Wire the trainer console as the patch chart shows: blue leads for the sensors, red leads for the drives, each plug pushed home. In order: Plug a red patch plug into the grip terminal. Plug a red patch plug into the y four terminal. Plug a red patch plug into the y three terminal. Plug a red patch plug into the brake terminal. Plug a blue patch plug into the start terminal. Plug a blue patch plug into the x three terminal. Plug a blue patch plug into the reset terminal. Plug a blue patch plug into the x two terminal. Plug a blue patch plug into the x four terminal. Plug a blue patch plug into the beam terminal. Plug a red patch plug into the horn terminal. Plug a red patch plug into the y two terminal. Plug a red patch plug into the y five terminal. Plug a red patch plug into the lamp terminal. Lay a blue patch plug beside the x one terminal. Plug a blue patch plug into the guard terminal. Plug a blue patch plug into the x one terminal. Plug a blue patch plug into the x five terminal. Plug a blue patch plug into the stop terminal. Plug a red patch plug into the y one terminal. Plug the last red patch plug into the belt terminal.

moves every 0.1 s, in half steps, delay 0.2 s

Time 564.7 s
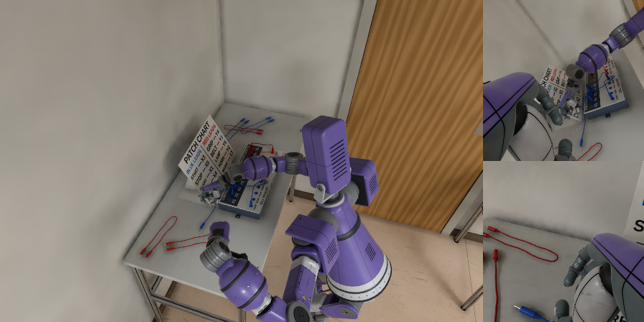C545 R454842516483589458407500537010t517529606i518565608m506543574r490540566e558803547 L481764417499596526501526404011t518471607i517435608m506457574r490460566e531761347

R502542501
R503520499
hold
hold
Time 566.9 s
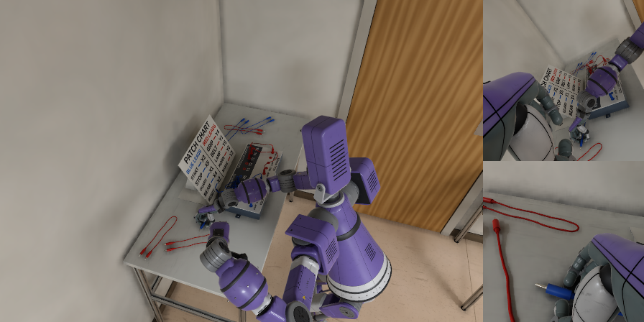C545 R448869505480589460410500544009t518530606i518564608m506543574r490540566e552814531 L481764417499596527501527404011t518471607i517435608m506457574r490460566e531761347

Rt500501500i501495500
Rt500501500i500495500
Rt500499499i500499499
Rt500502498i500497498m500500498r500500499
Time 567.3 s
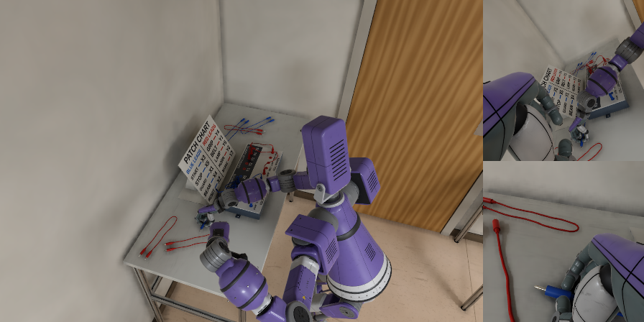C545 R448869505480589460410500544001t517534607i519557608m506543574r490540566e552814531 L481764417499596527501527404011t518471607i517435608m506457574r490460566e531761347

Rt501506496i501494496m500500497r500500497
Rt501507497m500500497
Rt501508497i502492496m500500497r500500497
Rt500506498i501493497m500500497r500500497
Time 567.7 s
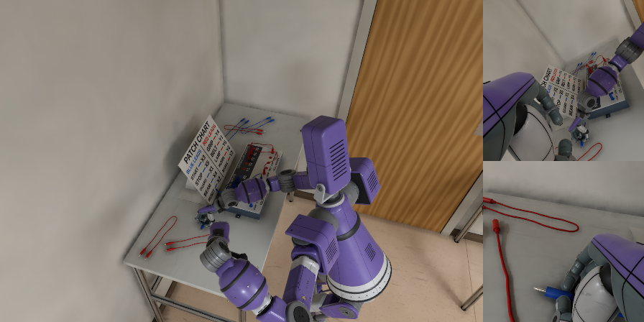C545 R448869505480589460410500544001t518534606i519556608m506543572r490540565e552814531 L481764417499596527501527404011t518471607i517435608m506457574r490460566e531761347

Rt500503498i501496498m500500497
Rt500503498i500496498m500500497r500500497
Rm500500497
Rm500500497r500501498
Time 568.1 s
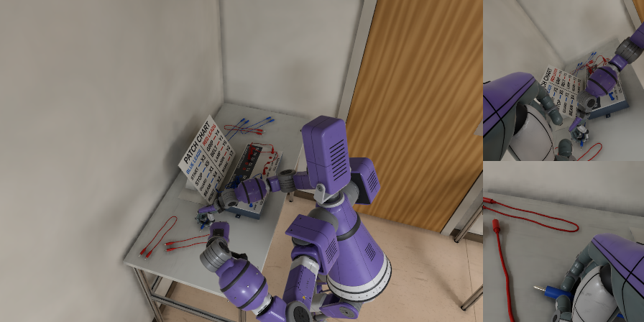C545 R448869505480589460410500544000t518534606i519556608m506543569r490540561e552814531 L481764417499596527501527404011t518471607i517435608m506457574r490460566e531761347

hold
Rm500501499r500501499
hold
R500496500
R498490499
R498474499
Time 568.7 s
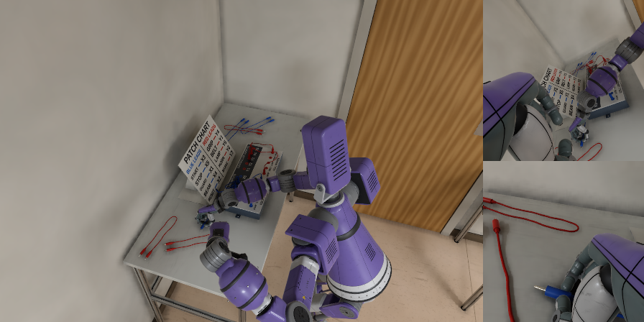C545 R448869505480589460410500544001t518534606i519556608m506544565r490542558e552814531 L481764417499596527501527404011t518471607i517435608m506457574r490460566e531761347

R499458497
R502438501
R504422506502498501500
R508404509506496500500r500501499e500454538
